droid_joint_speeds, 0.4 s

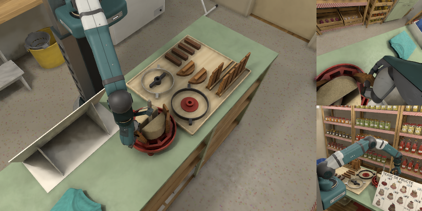R joints 19 60 63 53 43, 670 -174 141, -23 51 -83, 42 -72 -56, 8, tips 18 31 107, 18 61 107, 6 46 63. Torso joints 697. Base. Camera 1064 -397 992, -43 36 -83, 65 76 0

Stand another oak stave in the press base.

[0.00, 0.02, 0.00, -0.02, 0.00, 1.00, 0.000, 0.000, 0.000, 0.000, 0.000, 0.000, 0.000, 0.000, 0.000, 0.000, 0.000, 0.000, 0.000]
